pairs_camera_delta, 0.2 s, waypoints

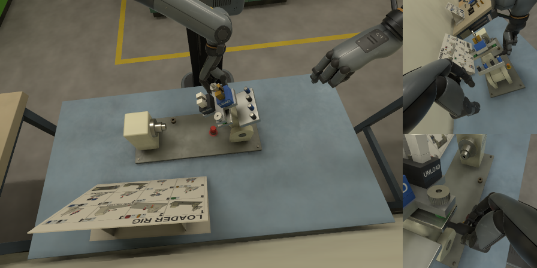R 68 -153 712, 56 66 50, -81 31 50, 11, tips 15 24 124, 24 54 123, 6 50 121, -14 42 56. L 312 -139 487, 5 39 92, 93 -34 10, 19, tips 16 -22 124, 26 -71 125, 6 -44 75, -13 -40 66. Base. Camera 752, -5 -39 -92

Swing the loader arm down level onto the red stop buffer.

R: position x=-9 y=+1 z=+2 rotation rx=+0.2 ry=-0.4 rz=+0.3 grip=-11 thumb thumb_x=+7 thumb_y=+40 thumb_z=-16 index index_x=-1 index_y=-11 index_z=-5 middle middle_x=+0 middle_y=-9 middle_z=-5 ring ring_x=+0 ring_y=+0 ring_z=+0 | L: position x=-3 y=+0 z=-1 rotation rx=+0.0 ry=+0.2 rz=-0.1 thumb thumb_x=+0 thumb_y=+0 thumb_z=+0 index index_x=-1 index_y=+0 index_z=+0 middle middle_x=+0 middle_y=+0 middle_z=+0 ring ring_x=+0 ring_y=+0 ring_z=+0 | base forward=+0 left=+0 turn_left=+0.0
